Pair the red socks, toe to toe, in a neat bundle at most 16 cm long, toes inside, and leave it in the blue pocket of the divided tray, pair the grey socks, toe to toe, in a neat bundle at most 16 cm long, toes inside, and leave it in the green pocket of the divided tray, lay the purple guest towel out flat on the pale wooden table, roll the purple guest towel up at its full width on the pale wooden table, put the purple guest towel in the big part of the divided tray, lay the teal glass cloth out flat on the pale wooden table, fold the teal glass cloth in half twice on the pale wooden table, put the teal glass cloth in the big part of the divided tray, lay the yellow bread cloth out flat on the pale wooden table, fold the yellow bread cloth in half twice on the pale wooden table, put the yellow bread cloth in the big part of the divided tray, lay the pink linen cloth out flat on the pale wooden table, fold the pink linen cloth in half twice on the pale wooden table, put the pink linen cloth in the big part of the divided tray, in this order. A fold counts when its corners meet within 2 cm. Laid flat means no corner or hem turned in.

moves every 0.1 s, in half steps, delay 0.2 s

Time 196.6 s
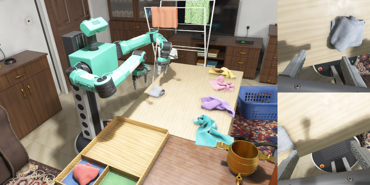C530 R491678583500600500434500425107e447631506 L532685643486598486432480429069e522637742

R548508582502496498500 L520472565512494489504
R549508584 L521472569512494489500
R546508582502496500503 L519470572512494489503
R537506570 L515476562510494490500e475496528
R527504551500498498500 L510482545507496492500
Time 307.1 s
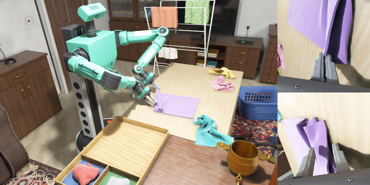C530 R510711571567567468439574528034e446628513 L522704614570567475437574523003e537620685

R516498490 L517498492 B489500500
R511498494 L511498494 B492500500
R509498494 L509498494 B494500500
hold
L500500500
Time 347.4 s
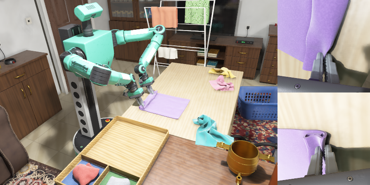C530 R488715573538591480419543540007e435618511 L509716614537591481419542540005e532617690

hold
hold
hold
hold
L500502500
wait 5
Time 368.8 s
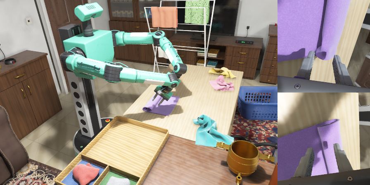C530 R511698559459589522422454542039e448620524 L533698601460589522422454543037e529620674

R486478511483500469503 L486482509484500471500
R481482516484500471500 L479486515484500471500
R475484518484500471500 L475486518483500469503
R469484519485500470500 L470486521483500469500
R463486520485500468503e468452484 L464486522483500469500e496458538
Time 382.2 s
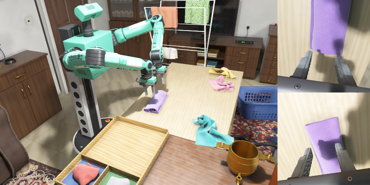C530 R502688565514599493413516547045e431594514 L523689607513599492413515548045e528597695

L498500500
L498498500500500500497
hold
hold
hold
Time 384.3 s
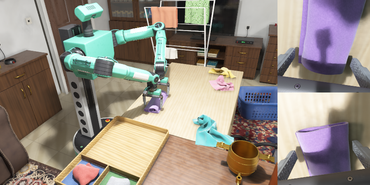C530 R506711563500600500408500539110e440612516 L524711605500600500408500540110e531612686

R498514502 L498514500
L496506501
hold
R498498500
hold
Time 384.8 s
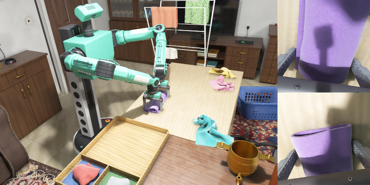C530 R506715564500600499408500539110e441614517 L524716605500600500408500540110e531614685

hold
R498504500 L498502500
R498508498500500500492 L498504500500500500492
L498504500
hold
hold
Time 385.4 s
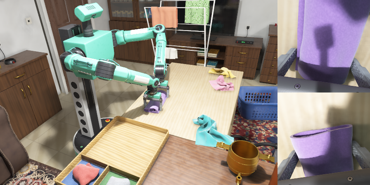C530 R506716564500600499408500539102e441614517 L524716605500600500408501540102e531614685

R496502501500500500490 L498502500500500502490
R496502501500500502490 L498502500500500502490
R496502501500500502500
hold
R496502501500500502490 L497502503500500502490
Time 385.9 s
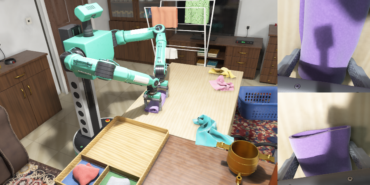C530 R506716564501600499408501539092e441614517 L524716605500600499408501539092e531614685

R496502501500500502490 L497502503500500502490
R496502501500500502504
L496502501502500500504
R498498500
L498502500500500502500
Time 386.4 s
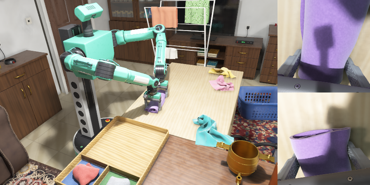C530 R506717564500600499408500539086e441615517 L524716605501600500408501539086e531614685

hold
hold
hold
R498498500500500500490 L497502503500500500490
R498498500500500500490 L497502503500500500490
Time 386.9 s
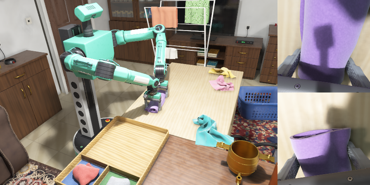C530 R506717564500600500408500539086e441615517 L524716605500600500408500539086e531615685

L498500502500500502490
hold
hold
L496502501
R498498500500500500505
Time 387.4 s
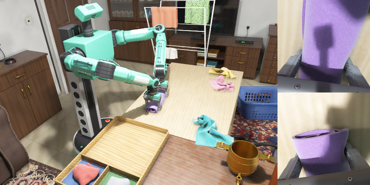C530 R506716564500600500408500539076e441615517 L524716605500600499408500540076e531615685

hold
R500498500500500500490 L497502503500500500490
L497502503500500502490
R498500502 L497502503500500502490
R498500502500500498497 L498502500500500502504
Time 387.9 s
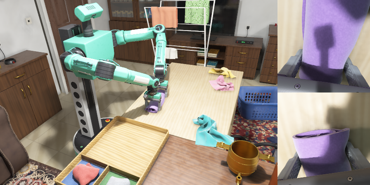C530 R506716563500600500408500539071e441615517 L524716605501600499408501540066e531614685

hold
R498498500500500500500 L498498500
hold
hold
R498498500
R498498500500500500505
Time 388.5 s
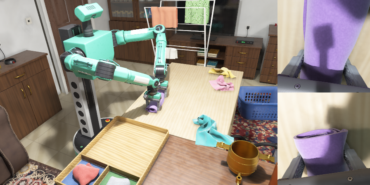C530 R506717564500600500408500539068e441615517 L524717605500600500408500540070e531615685

hold
R498498500500500500496
hold
hold
hold
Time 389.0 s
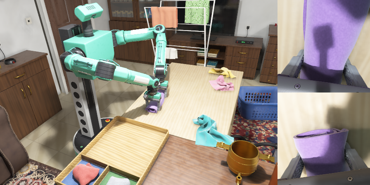C530 R506717564500600500408500539069e441615517 L524717605500600500408500540070e531615685

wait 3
R498498500500500500504
hold
R498498500500500500496
hold
hold
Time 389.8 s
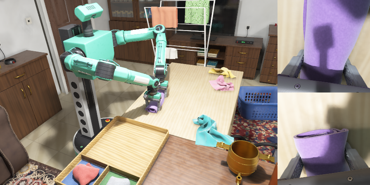C530 R506717564500600500408500539069e441615517 L524717605500600500408500540070e531615685

hold
hold
hold
R498498500500500498504
hold
R498498500500500500497
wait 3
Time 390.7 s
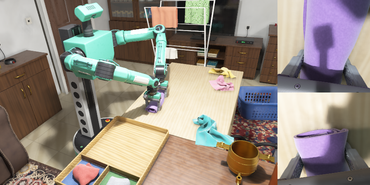C530 R506717563500600500408500539070e441615517 L524717605500600500408500540070e531615685

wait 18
R498498500500500500490 L498498500500500500490
R498498500500500500490 L498498500500500500490
R498498500500500500490 L498498500500500500490
hold
R498498500500500500504 L498498502500500498504
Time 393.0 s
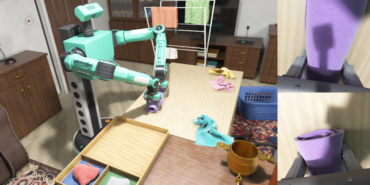C530 R506717564500600500408500539058e441615517 L524717605499600500408500540059e531615685

hold
L498498500
L498498500500498500497
R498498500500500500490 L498498500500498500490
R498498502500500500490 L498498500500500500500
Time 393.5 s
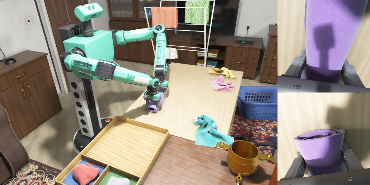C530 R506716563500600500408500539062e441615517 L524717605500600499408500539060e531615685

L498498500500500500503
R498498500498500498504
hold
R498498500500500500500
hold
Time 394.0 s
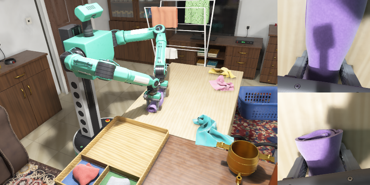C530 R506716564500600499408501539056e441614517 L524717605500600500408500539056e531615685

hold
R498498502500500500490 L500498502500500500490
R497498505500500500490 L500498502500500500490
R497498505500500500490 L500498502500500500490
R497498503500500500490 L498498500500500500490
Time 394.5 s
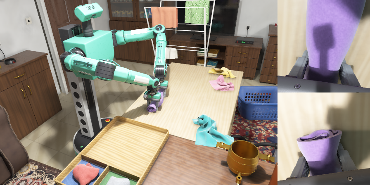C530 R506716564500600500408500539046e441615517 L524717605500600500408500539046e531615685

L498498500500500500494
R498498500500500500503 L498498500500500500504
hold
R498498500500500500492 L498498500500500500490
R498498500500500498490 L498498500500500500490
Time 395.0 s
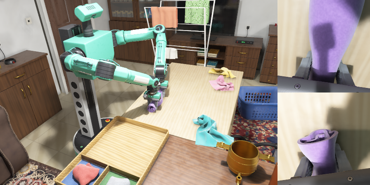C530 R506716564500600500408500539040e441615517 L524717605500600500408500539040e531615685

R498498500500500498496
hold
hold
R498498500500500500490 L498498502500500500494
R498498500500500500490
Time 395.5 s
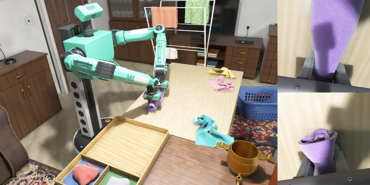C530 R506716564500600500408500539032e441614517 L524717605500600500408500539031e531615685

R498498500500500500494
hold
R498498500500500500490
R498498500500500500490 L498498500
R498498500500500500505
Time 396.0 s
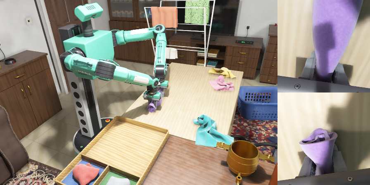C530 R506716564500600500408500539023e441614517 L524717605500600499408500539027e531615686

L498498500500500500503
hold
L498498502500500500497
L498498502500500500494
R498498500500500500497
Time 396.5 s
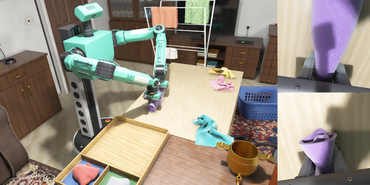C530 R506716564500600500408500539029e441615517 L524717605500600499408500539029e531615686

hold
R498498500500500500510 L498498500500500500511
hold
R498498502500500498515 L498496502500500500514
hold
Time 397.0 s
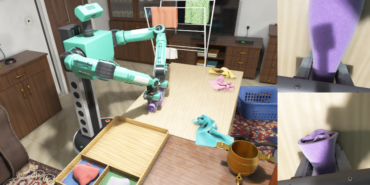C530 R506716564500600500408500539038e441615516 L524717605499600499408500539038e531615686

hold
R498496500
hold
hold
hold
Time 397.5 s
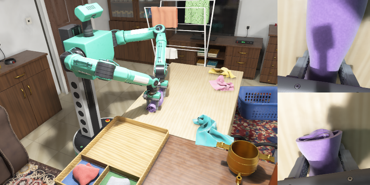C530 R506716564501600500408501539052e441614516 L524716605499600499408500539052e531615686

hold
hold
hold
hold
hold
hold
hold
hold
hold
hold
hold
hold
hold
hold
hold
hold
hold
hold
hold
hold
hold
hold
hold
hold
hold
hold
hold
hold
hold
hold
hold
hold
hold
hold
hold
hold
hold
hold
hold
hold
hold
hold
hold
R498498500500500500516 L498498500500500500516
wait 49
R498498500500500500516 L498498500500500500516
hold
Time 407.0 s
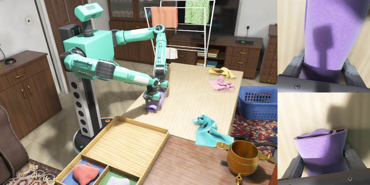C530 R506716564501600500408500539068e441614516 L524716605499600499408500539068e531615686

hold
hold
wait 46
R498500500498500500516 L498498500500500498516
hold
R498498502500500500500 L498498500500500500500
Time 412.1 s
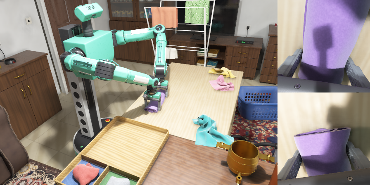C530 R506716564500600500408500539084e441614517 L524716605499600499408500539086e531615686

hold
hold
hold
hold
hold
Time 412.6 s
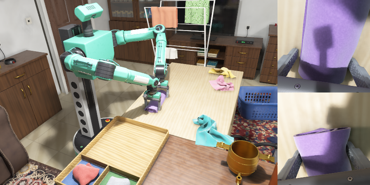C530 R506716564500600500408500539100e441614517 L524716605499600499408500539100e531615686

R498498500500500500508 L498498500500500500508
hold
hold
hold
hold
